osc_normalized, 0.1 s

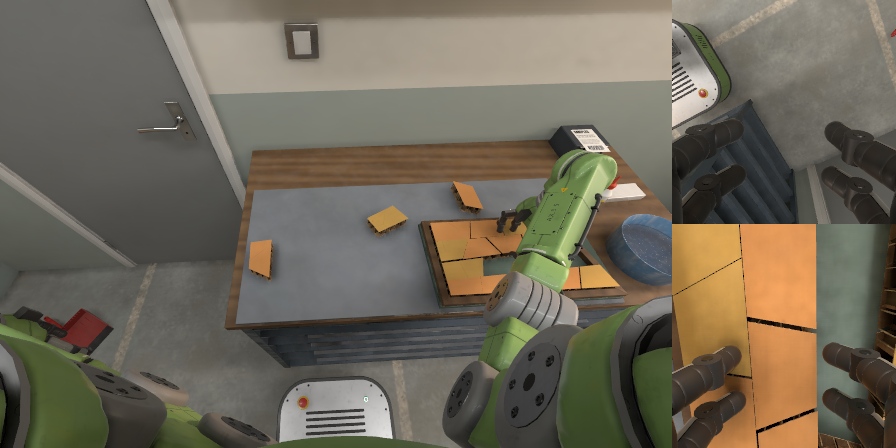R 461 -490 71, 0 0 -100, -100 -6 0, 56, tips 18 -37 147, 18 35 147, -18 36 147, -18 -37 146. L 228 525 119, 0 0 -100, 48 87 0, 56, tips 18 36 146, 18 -36 146, -18 -36 147, -18 37 147. Base. Head -3 56. Camera 103 -3 717, 56 -3 -83, -5 -100 0

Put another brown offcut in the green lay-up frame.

[-0.001, -0.012, 0.023, 0.000, 0.000, 0.000, 0.25, 0.000, 0.012, 0.000, 0.000, -0.013, 0.000, 0.000, -0.012, 0.000, 0.000, 0.012, 0.000, 0.000, 0.000, 0.000, 0.000, 0.000, 0.000, 0.11, 0.000, 0.000, 0.000, 0.000, 0.000, 0.000, 0.000, 0.000, 0.000, 0.000, 0.000, 0.000, 0.000, 0.000, 0.000, 0.000, 0.000]
